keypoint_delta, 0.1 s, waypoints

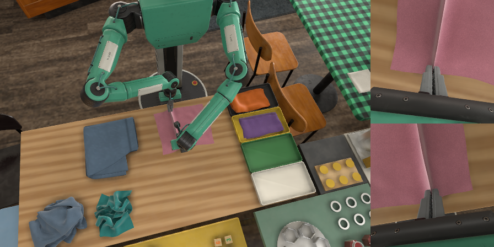R -42 1247 645, -1 96 -27, -97 -7 -24, 3. L 14 1251 436, -13 96 23, 97 7 24, 3. Base. Camera 1293, 3 91 41, 100 -3 0

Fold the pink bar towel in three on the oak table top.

R518483503495501499487498497 L517484502487498499496498501 B500500500
